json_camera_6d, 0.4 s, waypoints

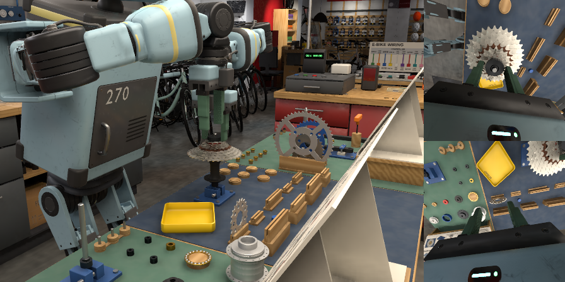R -1 -42 885, 0 97 26, 45 -23 86, 56. L 7 -15 1104, 0 97 26, 89 12 -44, 46. Camera 451, 0 -97 -26
{"right": {"position": [-0.001, -0.042, 0.885], "rotation": [-0.892, -0.113, 0.438, 0.452, -0.233, 0.861], "gripper": 0.056}, "left": {"position": [0.007, -0.015, 1.104], "rotation": [0.454, -0.230, 0.861, 0.891, 0.116, -0.439], "gripper": 0.046}}

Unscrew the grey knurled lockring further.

{"right": {"position": [0.001, -0.042, 0.885], "rotation": [-0.892, -0.114, 0.438, 0.453, -0.238, 0.859], "gripper": 0.056}, "left": {"position": [0.008, -0.015, 1.106], "rotation": [0.452, -0.230, 0.862, 0.892, 0.114, -0.437], "gripper": 0.046}}
